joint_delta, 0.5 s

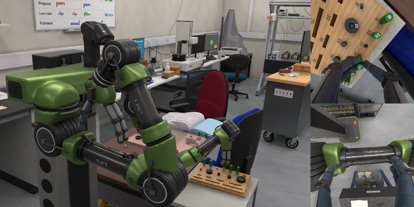R joints 2 78 132 1 111 -1, 252 -228 1261, 0 0 -100, 100 0 0, 126, tips 0 -75 146, 12 74 147, -12 74 147. L joints 42 23 102 -42 -105 -123, 409 620 821, 1 5 -100, -45 89 4, 3, tips 0 9 145, 12 -8 146, -12 -13 146. Torso joints 469. Base. Camera 745 -840 1586, -45 84 -29, 88 48 3

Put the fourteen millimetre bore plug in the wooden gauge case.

L502490490508516516497t500494498i500502499m500509496 B500500500
